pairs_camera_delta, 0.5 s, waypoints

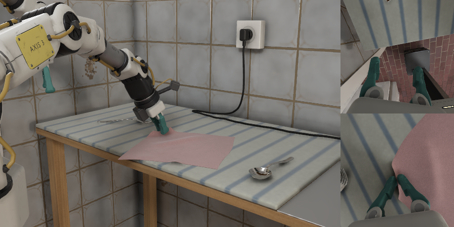R -22 42 1065, 39 78 49, 55 23 -81, 2. L -339 -77 1065, 10 95 28, 38 22 -90, 72. Camera 320, -1 -97 -24

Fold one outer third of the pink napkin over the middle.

R: position x=+33 y=-12 z=-63 rotation rx=-1.2 ry=-12.2 rz=+10.2 grip=+1 | L: position x=+0 y=+0 z=-1 rotation rx=+0.1 ry=+0.0 rz=+0.0
